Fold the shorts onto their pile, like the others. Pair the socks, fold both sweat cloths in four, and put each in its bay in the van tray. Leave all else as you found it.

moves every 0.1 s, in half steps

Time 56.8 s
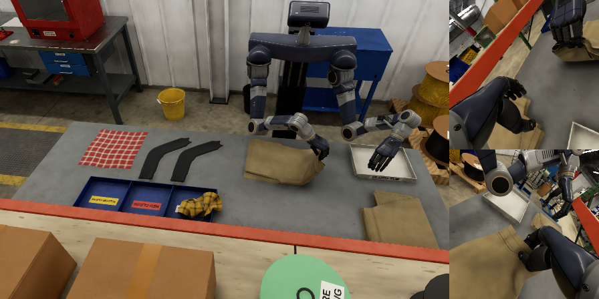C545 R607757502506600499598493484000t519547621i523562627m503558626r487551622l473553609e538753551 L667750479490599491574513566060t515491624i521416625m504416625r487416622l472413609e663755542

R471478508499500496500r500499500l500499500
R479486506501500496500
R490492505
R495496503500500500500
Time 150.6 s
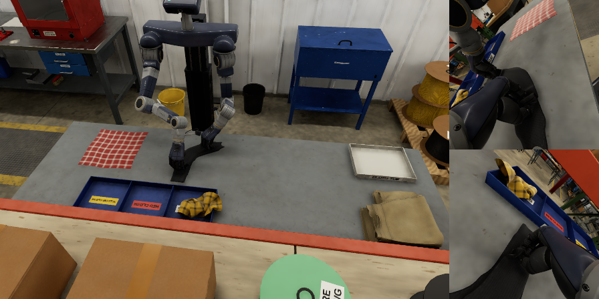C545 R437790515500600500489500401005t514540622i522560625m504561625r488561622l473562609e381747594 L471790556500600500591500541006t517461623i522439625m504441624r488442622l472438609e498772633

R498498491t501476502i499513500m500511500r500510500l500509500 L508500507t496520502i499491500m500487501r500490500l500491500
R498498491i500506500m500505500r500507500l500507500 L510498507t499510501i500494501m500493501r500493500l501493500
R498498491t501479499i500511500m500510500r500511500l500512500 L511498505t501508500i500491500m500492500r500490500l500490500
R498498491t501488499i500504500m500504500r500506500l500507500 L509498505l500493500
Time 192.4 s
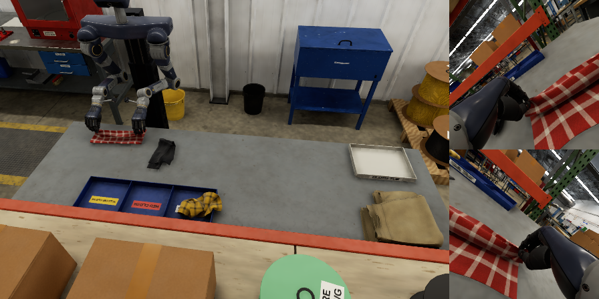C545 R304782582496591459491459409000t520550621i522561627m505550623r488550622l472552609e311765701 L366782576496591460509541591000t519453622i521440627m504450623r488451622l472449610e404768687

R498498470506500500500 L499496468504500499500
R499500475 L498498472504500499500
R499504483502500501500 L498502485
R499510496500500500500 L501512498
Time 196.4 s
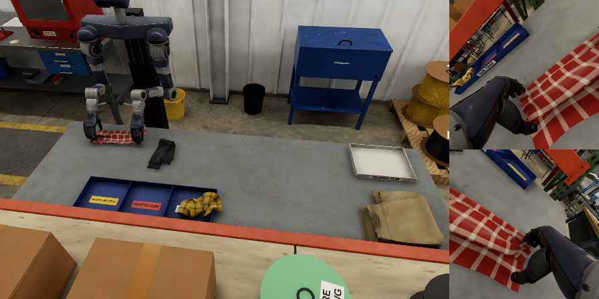C545 R304788581500600499491499400075t514502625i521591626m504592626r487592621l472594607e291772676 L365788576500600500510500600075t515499625i521408626m504408626r487408622l473409608e401772663

R499512502 L501514502
R501510502 L499510502
R501508502 L499508502
hold
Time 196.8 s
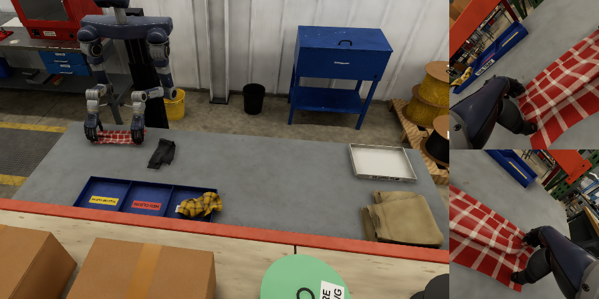C545 R304791581500600499491499400075t514502625i521592626m504592626r487592621l472594607e292772677 L365791576500600500510500600076t515499625i521408626m504408626r487408622l474410609e401772665

hold
L501500502
hold
Rt501503500i500497500m500496500r500496500l500497501 Lt500496500i500503500m500504500r500504500l499500500
R500500506t501505500i500499500m500499500r500495500l500495502 L500498506t500495500i500502500m500501499r500505500l499501500
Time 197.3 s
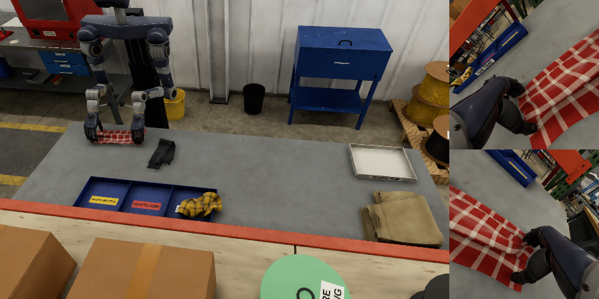C545 R304791581500600499491499400074t515502625i521591626m504591626r487592621l472593608e292772677 L365791576500600500510500600074t515498625i521409626m504409626r487408622l473410609e401772665

R501498511t501516500i500493500m500496499r500495500 L500498513t501484500i500508500m500504499r500505500l499501500
R502498515t500504500i500496500m500495500r500496500l500496501 L499500516t500496500i500504500m500505500r500504500l499501500
R500498515t500503500i500493500m500495500r500495500l500495500 L499500516t500497500i500504500r500505500l499500499
R500498513t500501500m500495501r500495500l500495500 L500498515t500499500i500504500m500505501r500505500l499499499
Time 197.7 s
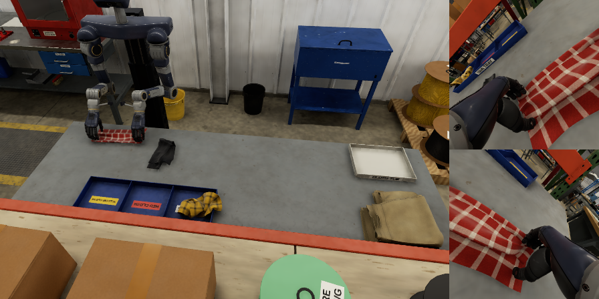C545 R304790584500600499491499400060t515511625i521585626m504586625r487585621l472586609e295772680 L365791579500600499510501600060t515489625i521414626m504414625r487415622l473416611e401772668

R500500513t500503500i500496500m500495500r500495500l500496500 L502498515t500497500m500505500r500505500l499502499
R500500513i500496500m500495500r500495500l500495500 L502500515t500497500i500504500m500505500r500505500l499503498
R500500513t500503500i500496500m500494500r500495500l500495500 L502500515t500497500i500505500m500505500r500505500l500503499
R500500513t500504500i500495500m500495500r500495500l500496500 L502498515t500496500i500505500m500505500r500505500l500490498
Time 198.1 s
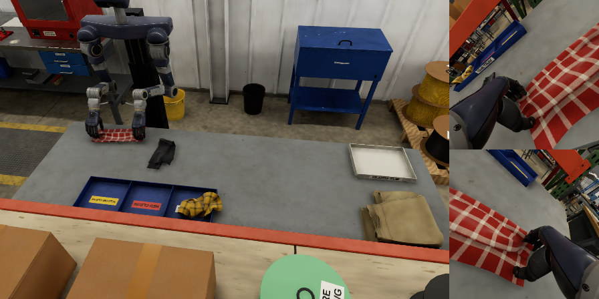C545 R304791586500600499491499400051t515514625i521580626m504580626r488579621l472580609e297772683 L366791581500600500510501600051t515486625i521420626m504420625r488421622l473420610e402772671

R500498513t500508500i500495500m500495500r500495500l500495500 L499498516t500492500i500508500m500509500r500505500
R500498513t500509500i500494500m500494500r500495500l500495500 L499498516t500491500m500505500r500505500l500492499
R500500513i500494500m500491500r500495500l500495500 L502498515i500506500m500508500r500505500
R502500513t500504500i500494500m500494500r500495500l500495500 L502498513t500496500i500506500r500505500
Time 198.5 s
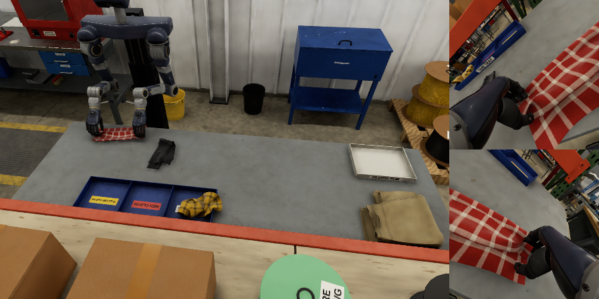C545 R304791589500600499491499400035t515523625i521573626m504572626r488573621l472574609e299771686 L366790585500600499510501600035t515477625i521428626m504428626r488427622l472409609e402771674

R502498515t500504500i500494500m500494500r500492500l500495500 L500500513t500496500i500506500m500506500r500509500
R500498515t500505500i500494500m500494500r500495500l500495500 L500500515t500496500i500506500m500506500r500505500
R500500513t500509500i500493500m500494500r500492500l500491500e516496511 L500500515t500492500i500506500m500506500r500505500
R500500513t499505500i500493500m500494500r500495500l500495500e518496511 L502500515t500493500i500506500m500506500r500505500
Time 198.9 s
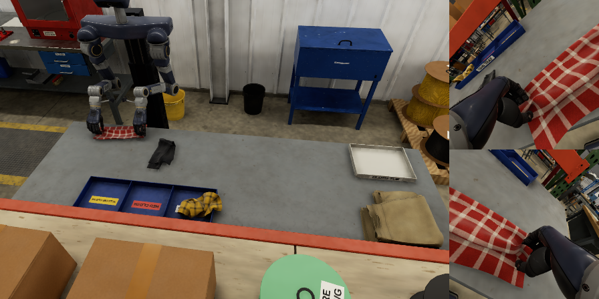C545 R304791591500600499491499400021t516528625i521565626m504564626r488565622l472567609e303770689 L366791587500600499510501600022t515472625i521435626m504436626r488434622l472409609e403771677

R500500515t499505500i500493500m500494500r500495500l500494500e515494513 L502498515i500506500m500506500r500505500
R502500515t500505500i500493500m500494500r500495500l500494500e513494512 L500498515t500495500i500507500m500506500r500505500
R502500513t500506499i500493499m500494499r500495500e511494512 L500500513t500495500i500507500m500506500r500505500
Rt500506499i500493499m500494499r500495500l500494500e505498504 Lt500495499i500507499m500506499r500505500
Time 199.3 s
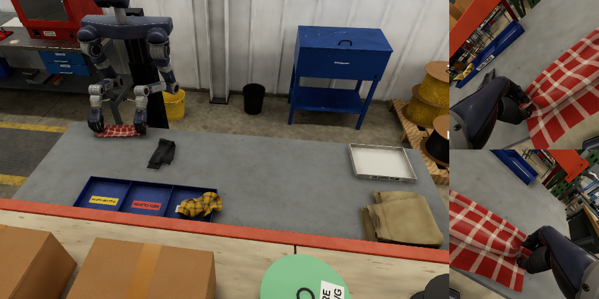C545 R305791594500600499491499400007t515535625i521557626m504557626r487558622l472559609e306769692 L366790590500600500510501600009t515466625i521442626m504443626r488441622l472409609e403770680

Rt500506500i500493500m500494500r500495500l500494500 Lt500494499i500508499m500506499r500505500
R499498502m500495500r500495500l500494500 L499500502i500508499m500506500r500506500
Rt500506500i500494499m500494500r500495500l501494500 Lt500499500i500508499m500506500r500505500
Rt500507498m500497498r500493500l501495500 Li500508498m500506500r500506500
